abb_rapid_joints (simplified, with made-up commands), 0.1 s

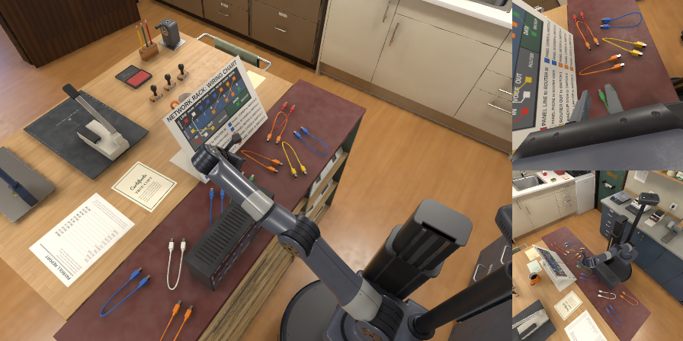R joints 90 61 4 -44 106 -110, -93 -632 1043, -67 -4 -74, -6 100 0, 29. Torso joints 338. Base. Camera 473 -171 2005, -48 -32 -82, -57 82 0
MoveAbsJ [90.3,61.1,3.8,-43.9,105.9,-110.1], v10, fine, tool0;
g_MoveTo 29.4;
Set_torso [337.9];
Set_base [0.0,0.0,0.0];

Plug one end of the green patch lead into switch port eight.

MoveAbsJ [90.7,62.6,6.2,-45.8,101.7,-108.6], v200, fine, tool0;
